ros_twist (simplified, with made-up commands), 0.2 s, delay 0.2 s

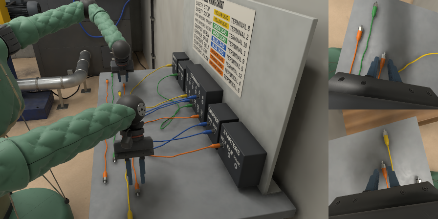R 682 -417 40, 4 -42 -91, -100 -10 0, 25. L 606 315 45, -5 42 -91, 99 11 0, 26. Base. Camera 716 -967 600, 7 86 -51, 100 -9 0

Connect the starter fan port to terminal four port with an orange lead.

right_twist: {linear: {x: 0.000, y: 0.001, z: -0.042}, angular: {x: 0.00, y: 0.00, z: 0.00}}
right_gripper: {position: 0.025}
left_twist: {linear: {x: 0.003, y: 0.004, z: -0.049}, angular: {x: 0.00, y: 0.00, z: 0.00}}
left_gripper: {position: 0.026}
cmd_vel: {linear: {x: 0.000, y: 0.000}, angular: {z: 0.00}}
